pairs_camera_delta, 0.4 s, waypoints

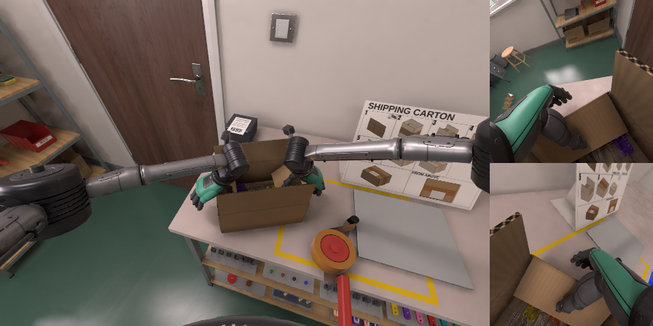R 179 74 678, -22 56 80, 97 1 26, 86, tips 14 -3 125, 21 99 126, 4 98 126, -13 100 121, -28 99 105. L -93 102 652, 17 53 83, 98 -21 -7, 86, tips 15 2 125, 21 -99 125, 4 -99 125, -12 -99 122, -27 -98 106. Base. Head 0 45. Camera 1433, 0 -69 -72

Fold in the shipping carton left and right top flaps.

R: position x=-13 y=-20 z=-20 rotation rx=-1.4 ry=-7.3 rz=+4.6 grip=-2 thumb thumb_x=+1 thumb_y=+2 thumb_z=+1 middle middle_x=+0 middle_y=+0 middle_z=+0 ring ring_x=+0 ring_y=-1 ring_z=+0 little little_x=+0 little_y=+0 little_z=+0 | L: position x=+15 y=-24 z=-19 rotation rx=+1.4 ry=+7.6 rz=-5.0 grip=-3 thumb thumb_x=+0 thumb_y=-2 thumb_z=+1 index index_x=+0 index_y=+0 index_z=+0 middle middle_x=+0 middle_y=+0 middle_z=+0 ring ring_x=+0 ring_y=+1 ring_z=+0 little little_x=+0 little_y=-1 little_z=+0
